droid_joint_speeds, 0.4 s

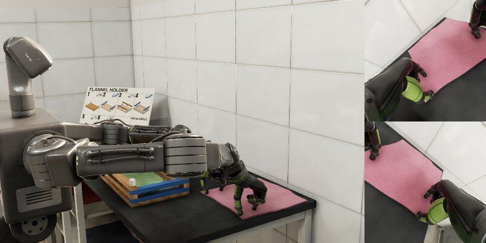R joints 100 47 -115 91 -113 43 -124, 596 -235 17, 1 7 -100, 100 6 1, 25, tips 15 19 124, 15 74 125, 6 44 74, -10 40 66, -21 39 59. L joints 76 9 -78 74 44 -71 61, 602 -43 17, 1 -7 -100, -99 12 -2, 25, tips 15 -19 125, 15 -74 125, 6 -44 74, -10 -40 66, -21 -39 59. Torso joints 305. Base. Camera -138 -1168 549, 47 85 -21, 87 -49 -3

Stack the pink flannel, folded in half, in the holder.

[0.00, 0.00, 0.00, -0.01, 0.01, 0.00, -0.01, 0.92, -0.001, 0.015, 0.001, 0.000, -0.017, 0.000, 0.000, 0.000, 0.000, 0.000, 0.000, 0.000, 0.000, 0.000, 0.000, 0.00, 0.00, 0.00, -0.01, 0.00, 0.00, 0.00, 0.91, -0.001, -0.003, 0.000, 0.000, 0.016, 0.001, 0.000, 0.000, 0.000, 0.000, 0.000, 0.000, 0.000, 0.000, 0.000, 0.000, 0.000, 0.000, 0.000]
